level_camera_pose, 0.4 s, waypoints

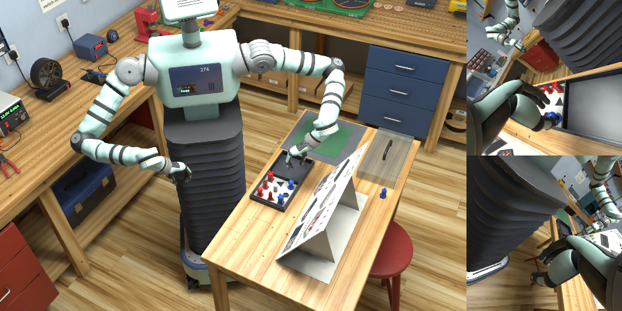R -271 1207 1141, 0 100 0, 86 0 52, 26, tips 12 20 104, 18 58 105, 3 59 106. L 166 1212 1208, -1 100 0, 98 1 21, 27, tips 12 -20 105, 18 -59 106, 4 -59 105. Base. Camera 1320, -4 69 72, 100 6 0
R432802535500600500586500552026t500500500i500500500m500500500 L541803552499600500598501521027t500500500i500500500m500500500 B500500500

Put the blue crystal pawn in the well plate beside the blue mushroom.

Ri500499500 L564806568500600500582500557027
